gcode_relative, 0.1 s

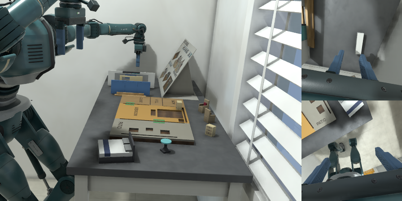R 316 -156 323, 0 0 -100, 0 -100 0, 110. L 282 756 107, 0 -1 -100, -26 97 -1, 38. Base. Camera 782 -1061 487, -21 93 -31, 97 24 7

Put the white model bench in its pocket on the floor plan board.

T2 G91 G1 X-4.3 Y4.9 Z-12.5 A0.2 B-0.4 C2.5 S38.0
